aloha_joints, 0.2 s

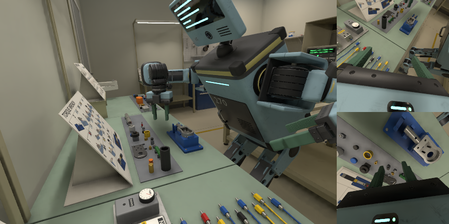R joints 122 28 -80 117 -86 98 -142, 421 -79 119, 0 0 -100, -78 63 0, 48. L joints 135 127 -88 128 140 -78 -64, 274 406 195, 34 -75 -58, -91 -41 0, 110. Torso joints 329. Base. Camera 631 651 368, -31 -91 -28, -94 34 -6
[2.351, 2.213, -1.540, 2.232, 2.449, -1.366, -1.116, 1.00, 2.123, 0.489, -1.402, 2.035, -1.508, 1.719, -2.485, 0.43, 0.329, 0.000, 0.000, 0.000]

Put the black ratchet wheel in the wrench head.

[2.351, 2.213, -1.539, 2.232, 2.450, -1.366, -1.116, 1.00, 2.129, 0.516, -1.410, 1.986, -1.512, 1.715, -2.411, 0.43, 0.329, 0.000, 0.000, 0.000]
